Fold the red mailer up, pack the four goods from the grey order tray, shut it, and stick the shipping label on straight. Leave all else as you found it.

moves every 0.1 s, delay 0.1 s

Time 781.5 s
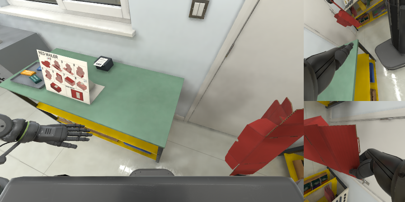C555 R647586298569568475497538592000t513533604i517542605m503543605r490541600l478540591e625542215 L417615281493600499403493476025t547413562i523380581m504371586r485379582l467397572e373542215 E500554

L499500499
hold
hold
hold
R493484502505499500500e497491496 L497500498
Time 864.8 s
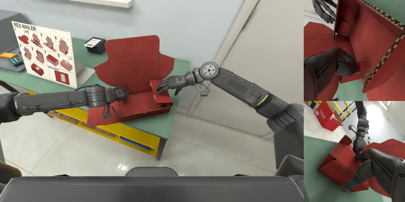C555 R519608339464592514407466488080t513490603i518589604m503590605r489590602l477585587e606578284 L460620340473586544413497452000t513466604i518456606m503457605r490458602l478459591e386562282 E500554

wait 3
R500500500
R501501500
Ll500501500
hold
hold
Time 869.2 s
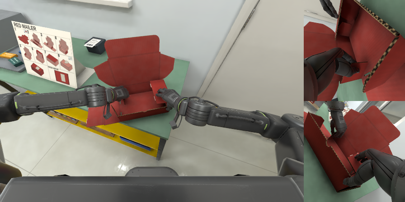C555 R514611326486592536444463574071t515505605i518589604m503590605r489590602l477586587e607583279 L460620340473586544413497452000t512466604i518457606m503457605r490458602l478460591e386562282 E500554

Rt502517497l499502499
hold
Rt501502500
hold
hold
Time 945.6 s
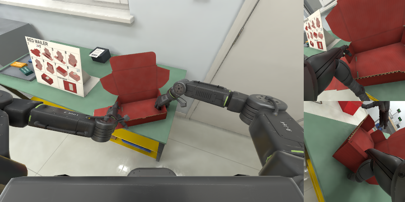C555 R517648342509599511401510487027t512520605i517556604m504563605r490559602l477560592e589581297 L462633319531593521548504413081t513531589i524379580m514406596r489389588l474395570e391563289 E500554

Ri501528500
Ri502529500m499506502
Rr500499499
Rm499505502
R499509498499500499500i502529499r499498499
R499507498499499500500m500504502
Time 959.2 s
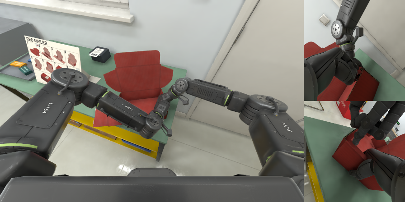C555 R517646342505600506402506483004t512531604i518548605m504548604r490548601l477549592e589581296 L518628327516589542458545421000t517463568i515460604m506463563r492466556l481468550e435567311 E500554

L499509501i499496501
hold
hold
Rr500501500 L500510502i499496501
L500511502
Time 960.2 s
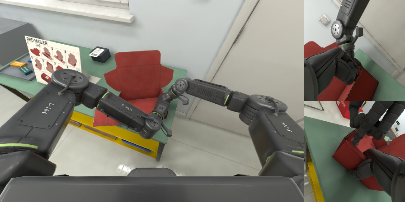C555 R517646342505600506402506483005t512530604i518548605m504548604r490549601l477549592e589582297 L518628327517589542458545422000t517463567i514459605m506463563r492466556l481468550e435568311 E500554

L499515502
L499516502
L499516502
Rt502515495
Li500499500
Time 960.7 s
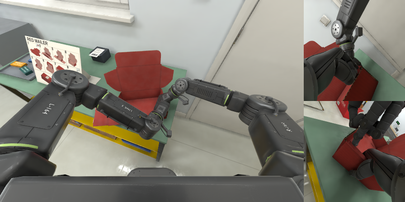C555 R518646342505600506402506483005t511530604i518548605m504548604r490549601l477549592e589582297 L518629327517589543458546422000t517463567i514457605m506463563r492466556l481468550e435569311 E500554

Li500500499
Li500501499
hold
Li500502499
L499516503
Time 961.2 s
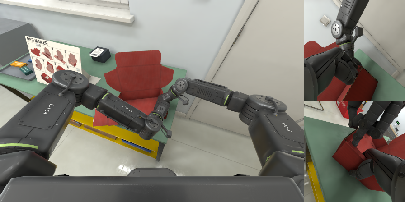C555 R518646342505600506402506483005t511530605i518548605m504547604r490549601l477549592e589582297 L518629327517589543458546422000t517463567i514457605m506463563r492466556l481468550e435569311 E500554

Rt503515494m500494497 L499517503
hold
L499518502
L499519502
L498520503
L498521503
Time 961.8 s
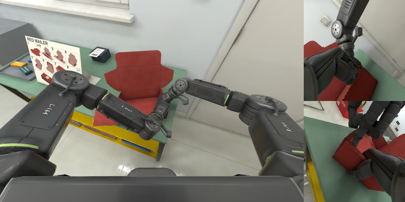C555 R518646342505600507402506483005t512530604i518548605m503547604r490549601l477549592e589582297 L518629327517588543458546422000t517463567i514456606m506463563r492466556l481468550e435569311 E500554

Li501504498
R500501501 L500501502500500500500i501504498
Li501505498
L502501502i501506498
L501502499
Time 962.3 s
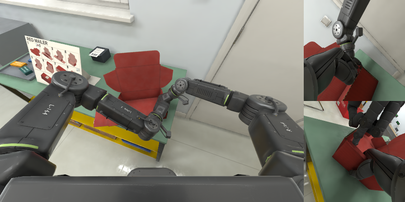C555 R517646342504600506402505483004t512530604i518548605m503547604r490549601l477549592e589582296 L517629327518588544458547423000t517463567i514458605m506463563r492466556l481468550e434569310 E500554

Li500501499
Rt502514495i500493498 Li500500499
Rt501507498i500497499m500497499
Rt500499500i499500500m500500501 Li500500499
Ri499501500m500501500r500501500l500501500 Li500499500
Rt500498500i500501500m500502500r500502500l500502500
Rt500498500i500502500m500502499r500503500l500503500 Li500499500
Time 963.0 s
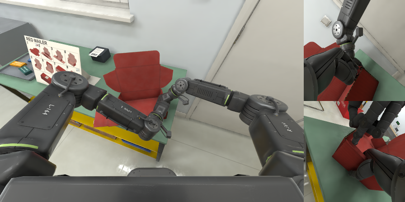C555 R517646341504600506402506482008t512529604i517549606m503549605r490549601l477549592e589581296 L517629326518588544458547422000t517463567i514459605m506463563r492466556l481468550e434569310 E500554

Rt500497500i500503500m500503500r500504500l500504500 Li500499500
Rt500491500i500511499m500509500r500510501l499510500 Li500498500
Rt500488500i500513500m500513501r500511501l499512500 Li500498500
Ri500510500m500510501l500510500 Li500498500
Rl500506500 Li500498500
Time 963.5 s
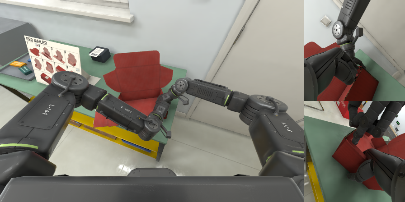C555 R517646341505600506402506483028t512519605i518561605m503560605r490560602l476561592e589581296 L517629326518588544458547422000t517463567i514458605m506463563r492466556l481468550e434569310 E500554

Rm500502500r499502500 Li500498500
Li500498500
Li500497500
hold
Li499497500
Li499497500
Li499497500
R500500500
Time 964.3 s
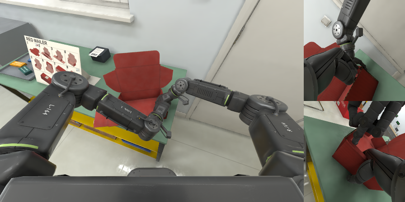C555 R518646342505600506402506483035t512515604i517563605m503563605r489563602l477565592e589581296 L517629326518588544458547422000t517463567i514458605m506463563r492466556l481468550e434569310 E500554

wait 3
L500501500
L500495499498500501500
L497487499497500502500i499497500e497486503
L488481500496501500500i499496500
L476478501494503497500i500499500
L465481503493504494500i500501500e449476489
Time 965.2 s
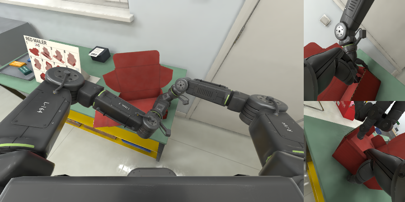C555 R517646341504600506402505482035t512515604i517563605m503563605r489563602l477565592e589581296 L515624326517590540457544421000t517463567i514458605m506463563r492466556l481468550e432566310 E500554

L458484503493506492500
L455487502493506491500
L454488501492506491500e437483468
L454489500492505491500
L454490500492503492500e447484462
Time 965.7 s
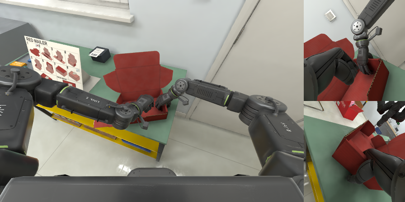C555 R518647341504600506402506483035t512515604i517563605m503563605r489563602l477565592e589582296 L498619327531591528456540420000t517463567i514459605m506463563r492466556l481468550e408558302 E500554

L454494501491501494500
L456498501491499495500
L463500502492498496500
L471501501494498497500
L482500500
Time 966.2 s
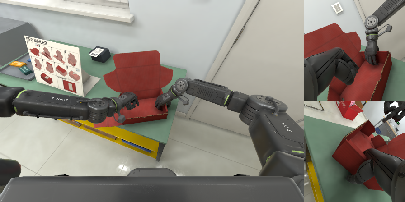C555 R518646341505600506402506483035t512515604i517563605m503563605r489563602l477565592e589582296 L480617328539591517458534416000t517463567i514459605m506463563r492466556l481468550e389553286 E500554

L492500500498499499500
hold
hold
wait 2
Lt500499502i500498501
Lt499501515i499487503m499499509r500501504l500500501
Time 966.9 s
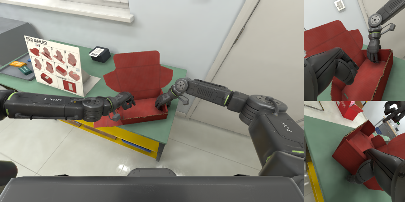C555 R518646341505600506402506483035t512515604i517563605m503563605r489563602l477565592e589582296 L477617328540590515460532414000t517463567i514459605m506463563r492466556l481468550e385552282 E500554

Lt497516532i500469503m498491526r499498522l501502512
Lt496536534i502460500m498468539r498476543l499491533
Lt496545522i503464497m499450533r498452542l496464539
Lt498535507i504476496m500455517r499451525l494445524
Lt499517499m500479505r500467506l496457507
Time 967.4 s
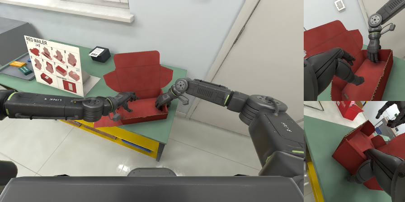C555 R518646341505600506402506483035t512515604i517563605m503563605r489563602l477565592e589582296 L477617328540590515460532414064t513499605i516419607m503427605r490437602l479450589e385552282 E500554

Lt500506498m500491499r500486498l500478496
Lr500491498l500491495
R500499499 L498499498
R501497499 L492499495501501500500t500501500
R501494499 L484499492503502501500
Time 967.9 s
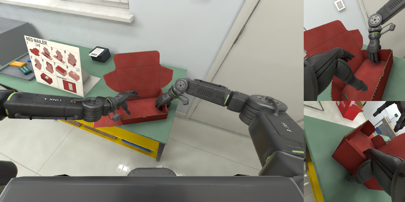C555 R518646341505600506402506483035t512515604i517563605m503563605r489563602l477565592e589582296 L477617328540590516460532414081t513510603i518411604m503411605r490411602l477415587e385552282 E500554

R500490499 L473498488504503501500
R499487499 L465497485505504500500e474508452
R499485499 L460496483506505500500
R499485499 L458496483507505500500
R499486499 L458496483507505500500
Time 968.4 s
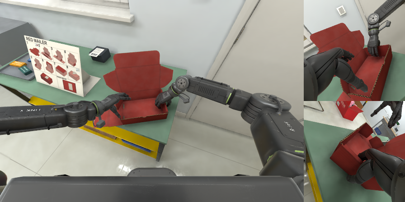C555 R517642341505600506402506482035t512515604i517563605m503563605r489563602l477565592e590580296 L464616323540589520455538419081t513510603i518411604m503411605r490410602l477415587e377554267 E500554

R499486498 L459496484506504500500
R500486498 L459498483506504501500
R500486498 L459500483507504501500
R500486499 L461506484507504500500
R500485499500501501500 L463512485508504499500
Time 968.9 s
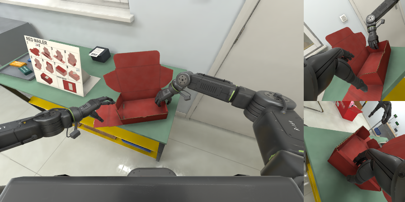C555 R517636341505600506402506483035t512515604i517563605m503563605r489563602l477565592e592577297 L446615316541587526450545426081t513510603i518411604m503411605r490410602l477415587e370555242 E500554

R500485500500503502500 L465516485508503498500
R501486500500504503500 L466518485508503498500e505515467
R502486500499504503500 L465518484509503499500
R503486500499504504500 L464517484509503499500
R502486500499505504500 L462517484509503499500
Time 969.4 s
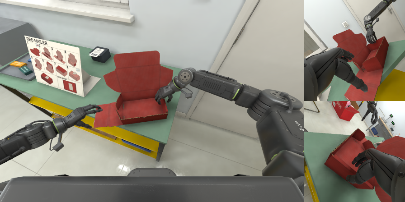C555 R517630342502600506401503487035t512515604i517563605m503563605r489563602l477565592e594576296 L431622311544583535448555435081t513510603i518411604m503411605r490410602l477415587e372562225 E500554

R502486500500505504500 L462517485509503499500
R501486499500505504500 L462518485509503499500
R501486500500505504500 L464518486508503499500
R501488500500504503500 L469515489507502500500
R502491500500503502500 L477511492506501500500
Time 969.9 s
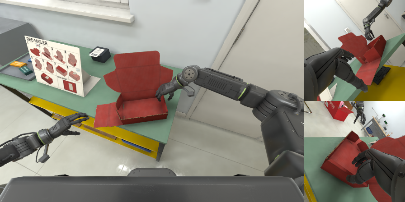C555 R517624342496600505400497494035t512515604i517563605m503563605r489563602l477565592e597574295 L415630305548577543446564445081t513510603i518411604m503411605r490410602l477415587e372560223 E500554

R502494499 L487506495
hold
hold
L500500499
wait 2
R497500498499504500500t500506500i500495500m500495500r500495500l500495500 L501504498500501500500
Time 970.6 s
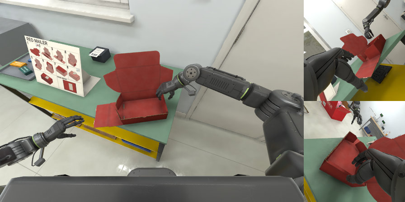C555 R517623342495600506400496496035t512515604i517563605m503563605r489563602l477565592e598574294 L410632303548575546446567448081t513510603i518411604m503411605r490410602l477415587e371558227 E500554

R493500497499508501500 L500509498501501499500
R487500496498513501500i500494500r500495500l500495500e499496503 L499516498502501498500
R483500495498517501500t500504500i500494500m500495500r500495500l500495500 L498522498503500497500
R480499494498519500500t500504500i500494500m500495500r500495500l500495500 L499525497504499496500
R479498493498520501500t500504500i500494500r500495500l500495500 L499526497504499496500
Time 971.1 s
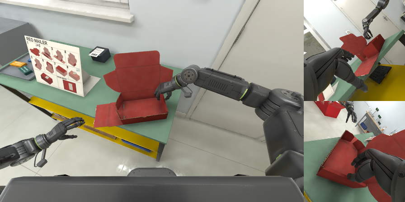C555 R514622341496600504401495509023t512521604i517557606m503558605r489558602l477559592e597572295 L409636303550573547447569450081t513510603i518411604m503411605r490410602l477415587e370557236 E500554

R479498493498521501500t500504500i500494500m500495500r500495500l500495500 L499526497504500497500
R480500493498521501500t500504500i500494500m500495500r500495500l500495500 L499526497504500497500e509524534
R482507494498521500500t500504500i500494500m500495500r500495500l500495500 L499526497504500497500
R483515494499521500500t500505500i500494500m500495500r500495500l500495500 L499526497504500496500e511531519
R484522495499521499500t500505500i500494499m500495500r500495500l500495500 L500526497504500496500e511534511
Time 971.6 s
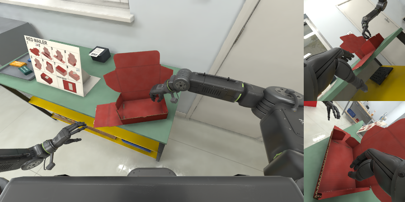C555 R505623338496600502408496539009t512527605i517548606m503550605r489550602l477551592e594573297 L408647302554567551451575454081t513510603i518411604m503411605r490410602l477415587e373565253 E500554

R484526495499521499500t500505500m500495500r500495500l500495500 L501526498503500497500e510536497
R485528496499521499500t500505500m500495500r500495500l500496500 L502526499503500498500e510536490
R487529497499520499500t500505500i500499500m500496500 L502526500502499498500e511536486
R491533497500516499500t500504499m500499500 L503526500e512535486
R495535497500512499500t502515494i499491497m501496498 L503525500501499499500e513534485
